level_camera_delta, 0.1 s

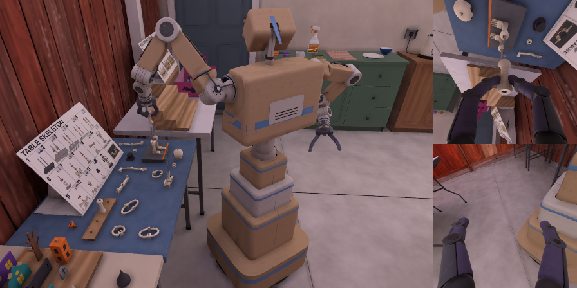R 575 827 1282, -16 51 -85, -91 26 32, 126, tips 0 -74 146, 0 74 147. L -342 627 1295, -9 86 50, -98 2 -22, 9, tips 0 13 145, 0 -13 146. Base. Camera 881, 0 53 85, 100 1 0

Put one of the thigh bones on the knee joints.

R500500500500500500500i500500500 L499503505500488501491t500488495i500518492 B500500500
